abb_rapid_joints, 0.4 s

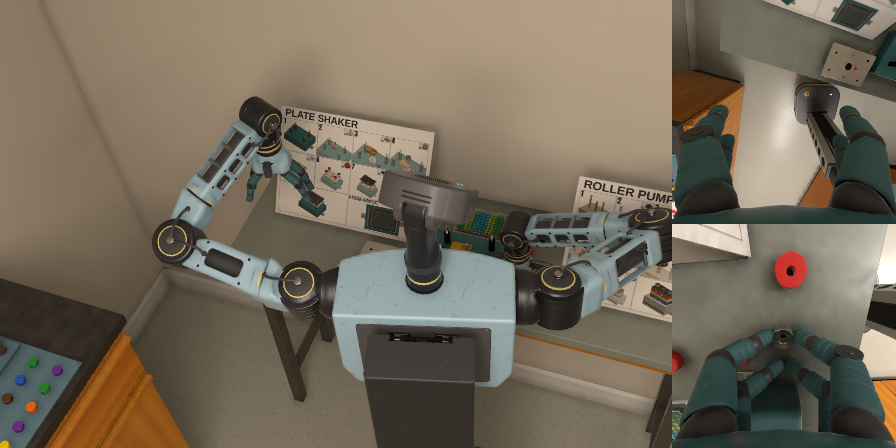R joints 81 52 -111 120 -110 71 90, 363 -186 14, -2 -4 -100, -95 31 0, 18, tips 19 -18 131, 19 17 131, -19 9 129, -19 -7 129. L joints 110 77 -79 113 -73 116 -50, 378 347 345, 0 0 -100, 0 -100 0, 112, tips 19 66 131, 19 -66 131, -19 -66 131, -19 66 131. Torso joints 780. Base. Camera -830 -96 1638, 64 17 -75, 12 -98 -12
T_ROB_R: MoveAbsJ [81.3,52.3,-111.5,119.9,-109.7,71.0,90.3], vmax, fine, tool0;
T_ROB_R: g_MoveTo 18.0;
T_ROB_R: Set_thumb [18.9,-17.7,130.8];
T_ROB_R: Set_index [18.6,16.5,130.7];
T_ROB_R: Set_middle [-18.6,8.8,129.2];
T_ROB_R: Set_ring [-18.6,-7.5,129.1];
T_ROB_L: MoveAbsJ [109.9,77.4,-79.4,112.7,-73.2,115.6,-50.5], vmax, fine, tool0;
T_ROB_L: g_MoveTo 111.7;
T_ROB_L: Set_thumb [18.6,66.1,131.0];
T_ROB_L: Set_index [18.6,-66.1,131.0];
T_ROB_L: Set_middle [-18.6,-66.1,131.0];
T_ROB_L: Set_ring [-18.6,66.1,131.0];
Set_torso [779.8];
Set_base [0.0,0.0,0.0];

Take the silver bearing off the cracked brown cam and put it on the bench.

T_ROB_R: MoveAbsJ [81.1,52.2,-111.6,119.7,-109.8,70.8,90.3], vmax, fine, tool0;
T_ROB_R: g_MoveTo 23.4;
T_ROB_R: Set_thumb [18.9,-21.8,130.9];
T_ROB_R: Set_index [18.6,20.0,130.6];
T_ROB_R: Set_middle [-18.6,12.7,129.1];
T_ROB_R: Set_ring [-18.6,-11.4,129.0];
T_ROB_L: MoveAbsJ [109.8,77.3,-79.4,112.5,-73.3,115.6,-50.5], vmax, fine, tool0;
